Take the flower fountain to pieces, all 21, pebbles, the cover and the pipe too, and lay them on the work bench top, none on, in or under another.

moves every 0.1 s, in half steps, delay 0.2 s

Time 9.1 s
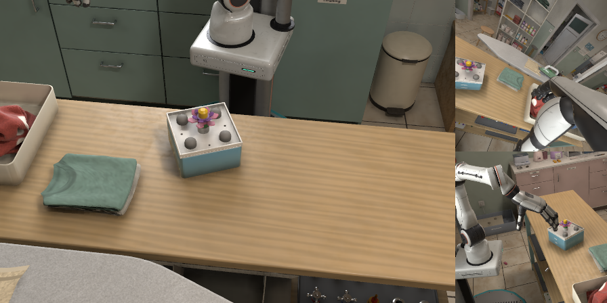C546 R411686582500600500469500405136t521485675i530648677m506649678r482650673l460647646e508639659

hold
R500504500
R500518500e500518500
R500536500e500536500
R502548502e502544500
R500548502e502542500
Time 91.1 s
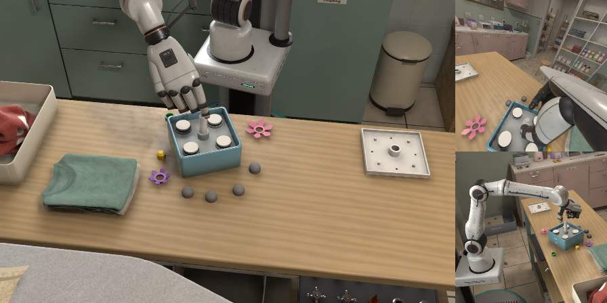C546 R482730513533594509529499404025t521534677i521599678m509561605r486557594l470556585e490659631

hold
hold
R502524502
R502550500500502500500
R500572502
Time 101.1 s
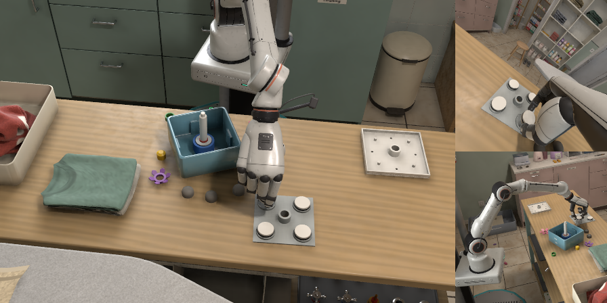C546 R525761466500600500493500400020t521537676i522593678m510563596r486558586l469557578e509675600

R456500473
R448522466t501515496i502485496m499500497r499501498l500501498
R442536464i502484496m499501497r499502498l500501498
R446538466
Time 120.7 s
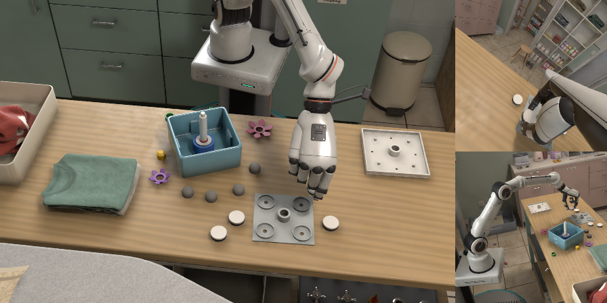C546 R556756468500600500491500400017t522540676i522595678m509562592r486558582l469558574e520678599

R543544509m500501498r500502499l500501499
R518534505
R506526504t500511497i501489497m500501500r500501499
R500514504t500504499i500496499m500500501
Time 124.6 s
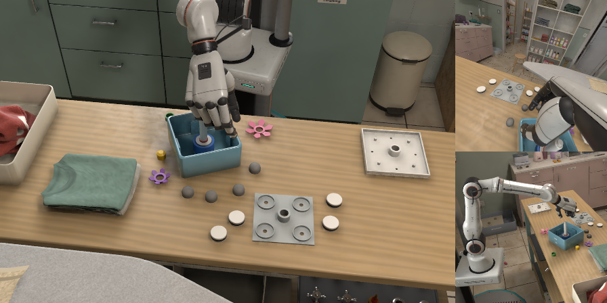C546 R501737504537593494487499401021t521537676i522597678m509561605r486557594l470555584e498656640

R435480533501500490500
R463488519500500494500
hold
hold
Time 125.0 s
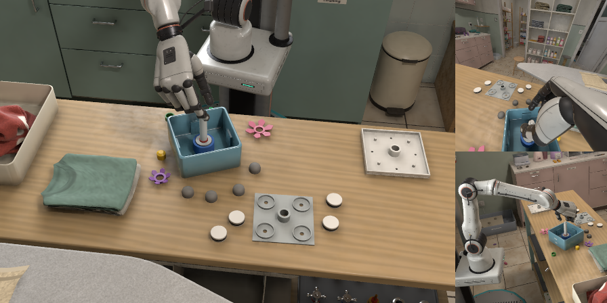C546 R484731513546589492485499401021t521536676i522597678m509561605r486557594l470555584e496656644

hold
hold
hold
hold
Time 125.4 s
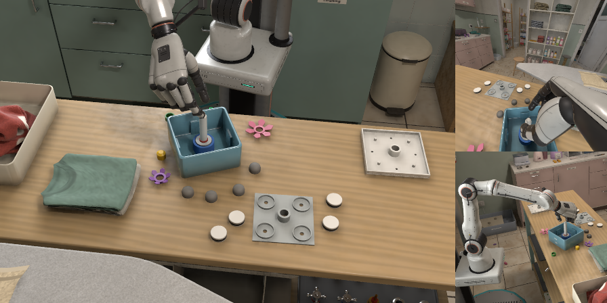C546 R482731514547588493485499401021t521536676i522597678m509561605r486557594l470555584e496656644

hold
hold
R500500502
hold
R500500502
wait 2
R500514502
R502532500
R502554500i501500500
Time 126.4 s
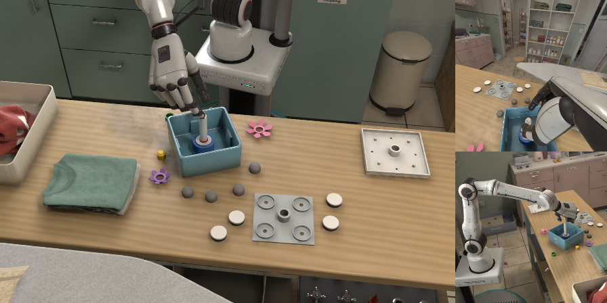C546 R482731514547588493485500401021t521536676i522597678m509561605r486557594l470555584e496656643

R500564502500500500500
R500562502
R500546502t500502500i499499500
R500532502t500504500i499497500
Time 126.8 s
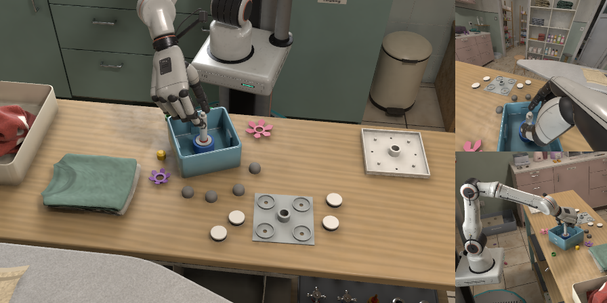C546 R482742513547588493486500401021t521536676i523597678m509561605r486557594l470555584e494657641

R500524504i499496500
R500514502t500503500i499496500
Rt500503500i500495500
R500500502t500503500i500495500
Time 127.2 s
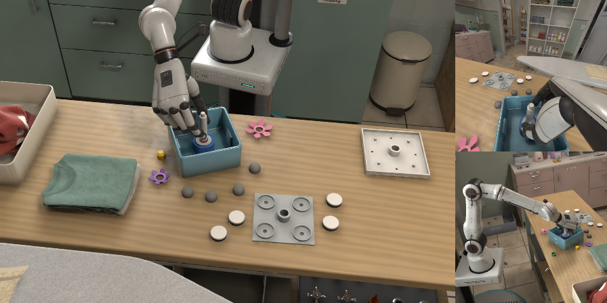C546 R482750513547588493486500401017t522540676i522595678m509561605r486557594l470555584e493657638

Rt500503500i501495500
R500500502t500503500i501495500
Rt500503500i501495500
Rt499503500i500495500
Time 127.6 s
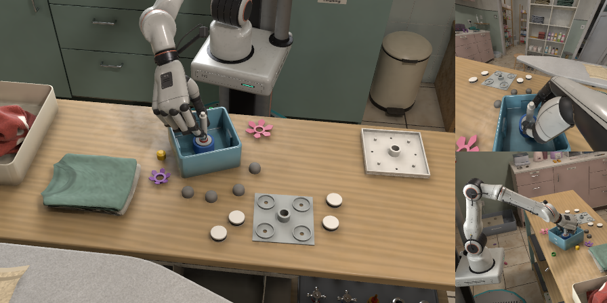C546 R482751513547588493486500401011t522543676i522589678m509561605r486557594l470555584e493657638

Rt499503500i500495500
Rt500503501i499499500
Rt500501500i500496499
R500494502t501508498i501490497m500500497r500500497l500501498
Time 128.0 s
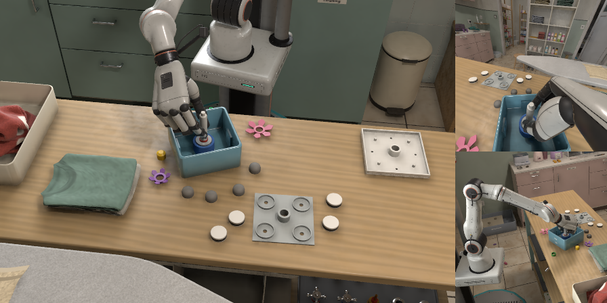C546 R482751513547588493486500401005t521546676i523584679m509561605r486557594l470555584e493657638

R500474502t501514495i502483494m500499495r500500496l501500496
R500446502t502517494i503483494r500500496l501501496
R498416502t502518494i503482494m500500495r500500496l501501496
R500398502m500500495r500500496l501501496
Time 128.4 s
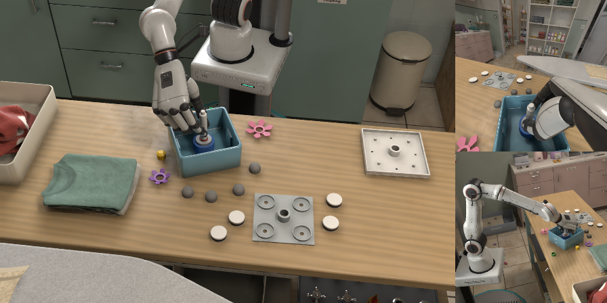C546 R482749513547588493486500401004t521547677i522582678m509561603r486557591l470556582e493657639

R506408500502500502500r500501496
R514426499502500504500m500500496r500501496l500501497
R530448498501498508500m500500496r499501496l500501497
R546468497501500512500
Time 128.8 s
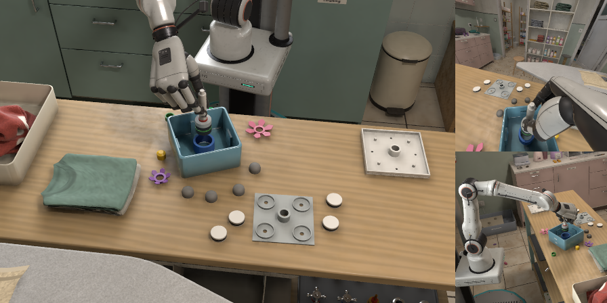C546 R483731513546589493485500401003t521548676i523582678m509561597r486557586l471557578e496656644

R565492495503502518500m500500496r499501497l500501497
R581506494504500522500
R599516491506500527500m500501497r500502498l500501498
R605518491504502528500
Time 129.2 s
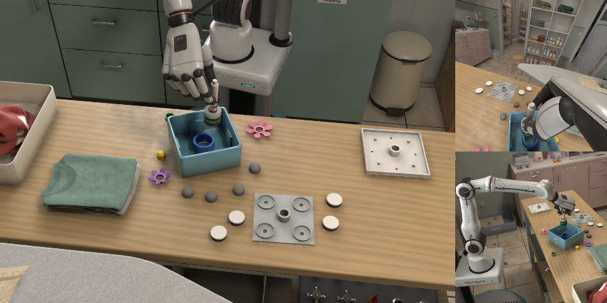C546 R492724512537593494484500401003t521548676i523582678m509562593r486558582l470558574e499655648

R607518490502502528500m500502498r500502498
R603520491502502528500
R589528492504502524500
R579540494505500520500
